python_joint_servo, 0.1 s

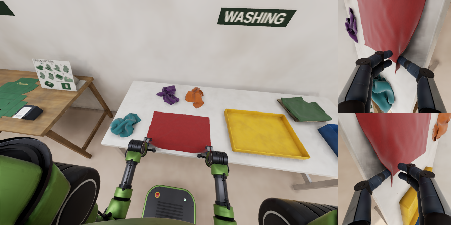R joints -1 -22 117 -1 -88 4, 440 -222 37, 74 -4 -67, 67 -4 74, 14, tips 0 -16 145, 12 15 146, -12 15 146. L joints 0 -21 118 0 -88 -4, 442 213 39, 74 -5 -67, -67 5 -74, 11, tips 0 15 146, 12 -13 147, -12 -13 147. Torso joints 643. Base. Head 8 52. Camera 106 10 862, 61 9 -79, 14 -99 0
right.servo_j([-0.023, -0.376, 2.050, -0.011, -1.540, 0.077])
right.gripper.move(0.014)
right.move_thumb(0.000, -0.016, 0.145)
right.move_index(0.012, 0.015, 0.146)
right.move_middle(-0.012, 0.015, 0.146)
left.servo_j([0.001, -0.371, 2.052, 0.006, -1.544, -0.074])
left.gripper.move(0.011)
left.move_thumb(0.000, 0.015, 0.146)
left.move_index(0.012, -0.013, 0.147)
left.move_middle(-0.012, -0.013, 0.147)
torso.move(0.643)
base.move(0.000, 0.000, 0.000)
head.move(0.140, 0.907)

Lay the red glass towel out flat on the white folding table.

right.servo_j([-0.024, -0.369, 2.053, -0.011, -1.549, 0.077])
right.gripper.move(0.034)
right.move_thumb(0.000, -0.027, 0.145)
right.move_index(0.012, 0.025, 0.146)
right.move_middle(-0.012, 0.025, 0.146)
left.servo_j([-0.001, -0.364, 2.053, 0.006, -1.552, -0.072])
left.gripper.move(0.035)
left.move_thumb(0.000, 0.027, 0.145)
left.move_index(0.012, -0.025, 0.147)
left.move_middle(-0.012, -0.026, 0.147)
